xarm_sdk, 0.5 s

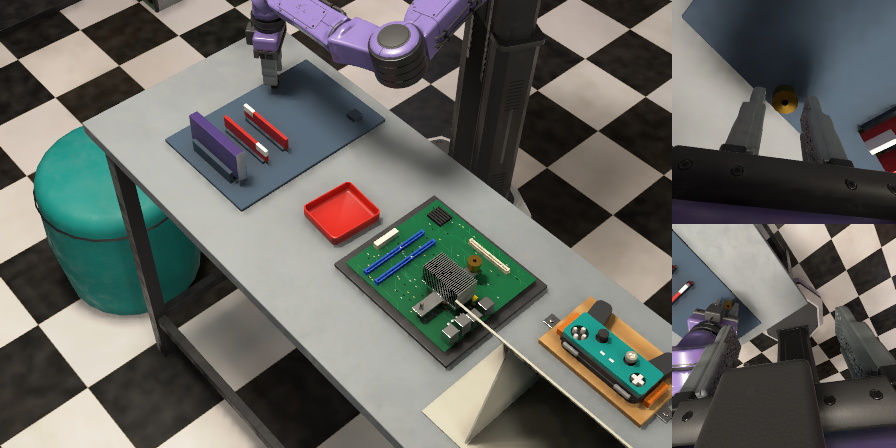R 544 -41 333, 0 0 -100, 0 -100 0, 94. L 462 129 47, 0 0 -100, 42 91 0, 36. Base. Camera 733 1596 1325, -17 -62 -76, -96 27 0
right.set_servo_cartesian([543.6, -40.9, 333.1, 180.0, 0.0, 0.0])
right.set_gripper_position(850)
left.set_servo_cartesian([462.5, 128.7, 46.5, -179.9, 0.0, 155.4])
left.set_gripper_position(322)
base.move(0.0, 0.0, 0.0)

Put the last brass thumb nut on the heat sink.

right.set_servo_cartesian([543.8, -40.6, 333.1, 180.0, 0.0, 0.0])
left.set_servo_cartesian([462.0, 129.7, 34.0, -179.8, -0.1, 155.4])
left.set_gripper_position(204)
base.move(0.2, 0.0, 0.0)
